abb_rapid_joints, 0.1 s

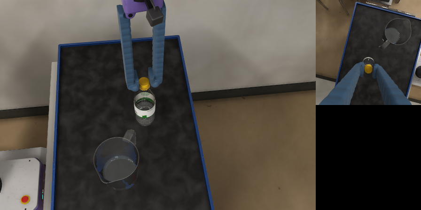R joints 4 44 76 0 60 -101, 853 -51 1192, 0 0 -100, -99 -13 0, 29. Torso joints 380. Camera 820 -535 1897, 8 49 -87, 99 -12 2
MoveAbsJ [3.6,44.1,75.5,0.0,60.4,-101.1], vmax, fine, tool0;
g_MoveTo 29.4;
Set_torso [380.0];

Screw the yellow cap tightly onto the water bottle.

MoveAbsJ [3.6,44.5,76.0,0.0,59.5,-80.2], vmax, fine, tool0;
g_MoveTo 18.3;
